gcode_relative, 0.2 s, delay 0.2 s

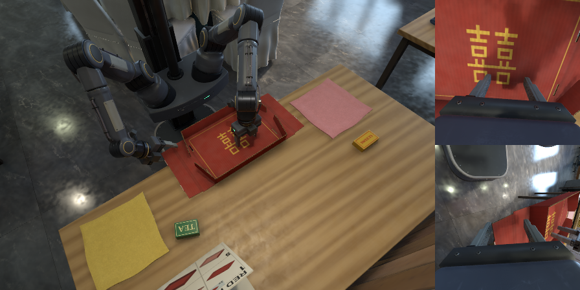R 401 -261 788, 0 64 -76, 1 76 64, 70. L 548 26 807, 0 1 -100, 1 100 1, 73. Base. Camera 1035 -358 1706, -49 25 -83, 56 83 -8

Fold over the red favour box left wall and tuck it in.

T2 G91 G1 X0.0 Y0.0 Z0.0 A0.0 B0.0 C0.0 S70.8
